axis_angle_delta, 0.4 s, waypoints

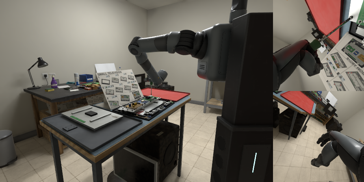R 469 -516 184, 0 0 -100, 84 54 0, 63, tips 16 7 123, 27 86 125, 6 86 125, -16 86 121. L 632 402 179, 40 91 -13, -89 42 16, 0, tips 23 -35 95, 24 -40 69, 6 -41 67, -13 -37 60. Base. Camera -683 453 370, 98 1 -22, 1 -100 -1

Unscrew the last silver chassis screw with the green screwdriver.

right position: 0.0 0.0 0.0; rotation: 0.01 -0.47 -0.88 0.3; gripper: 6.2; thumb: 0.0 0.1 0.0; index: 0.0 -0.1 0.0; middle: 0.0 0.1 0.0; ring: 0.0 0.0 0.0
left position: -1.2 0.6 0.0; rotation: -0.02 0.03 1.00 11.9; thumb: 0.0 -0.1 -0.1; index: 0.0 0.0 -0.3; middle: 0.0 0.1 -0.7; ring: 0.0 -0.1 0.0
base: 0.0 0.0 0.0
